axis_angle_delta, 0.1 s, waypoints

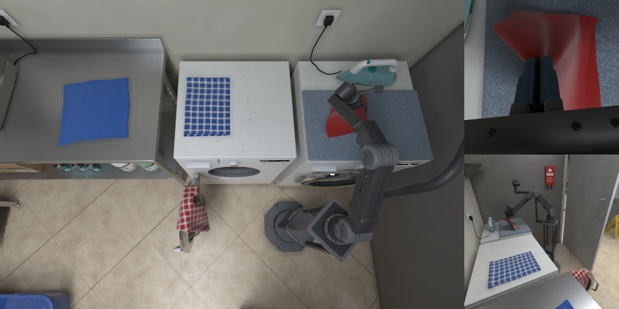R 305 -453 1015, -35 -55 -76, -85 53 0, 4. Camera 339 299 1957, 19 -20 -96, -71 -70 0

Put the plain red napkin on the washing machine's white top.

position: -0.5 2.1 5.9; rotation: 0.06 -0.03 1.00 9.8; gripper: 0.5
